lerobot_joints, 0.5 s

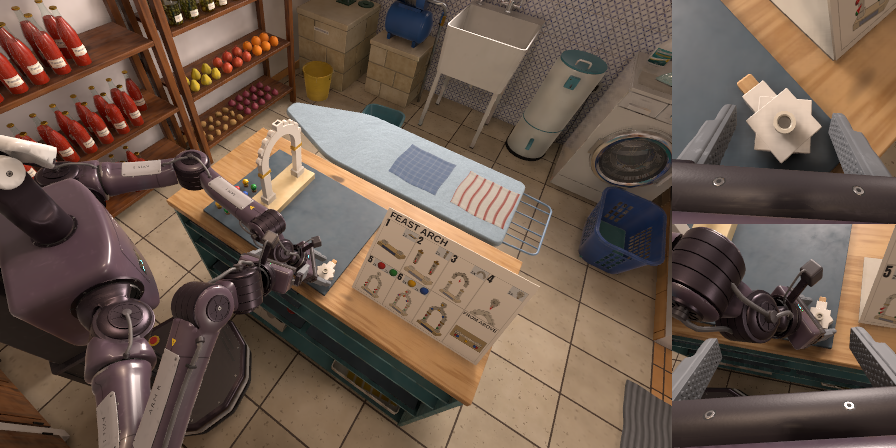R joints 59 104 -21 138 -61 25 -67, 412 -254 281, 58 41 -71, 57 -82 0, 110. L joints 84 -12 -92 65 -57 -34 -50, 561 -233 39, 57 -29 -77, -46 -89 0, 79. Torso joints 689. Base. Camera 254 -610 968, 39 44 -81, 80 -60 6
{"right_j1.pos": 59.1, "right_j2.pos": 104.5, "right_j3.pos": -20.7, "right_j4.pos": 137.9, "right_j5.pos": -61.3, "right_j6.pos": 25.2, "right_j7.pos": -67.0, "right_grip.pos": 100, "left_j1.pos": 84.1, "left_j2.pos": -12.3, "left_j3.pos": -92.3, "left_j4.pos": 65.4, "left_j5.pos": -57.0, "left_j6.pos": -34.0, "left_j7.pos": -49.9, "left_grip.pos": 72, "t1.pos": 689.2, "forward.pos": 0.0, "left.pos": 0.0, "turn_left.pos": 0.0}

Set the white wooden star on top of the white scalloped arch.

{"right_j1.pos": 59.1, "right_j2.pos": 104.5, "right_j3.pos": -20.8, "right_j4.pos": 138.0, "right_j5.pos": -61.3, "right_j6.pos": 25.2, "right_j7.pos": -66.9, "right_grip.pos": 100, "left_j1.pos": 83.4, "left_j2.pos": -13.0, "left_j3.pos": -93.2, "left_j4.pos": 63.9, "left_j5.pos": -55.5, "left_j6.pos": -33.7, "left_j7.pos": -51.0, "left_grip.pos": 35, "t1.pos": 689.2, "forward.pos": 0.0, "left.pos": -0.1, "turn_left.pos": 0.0}
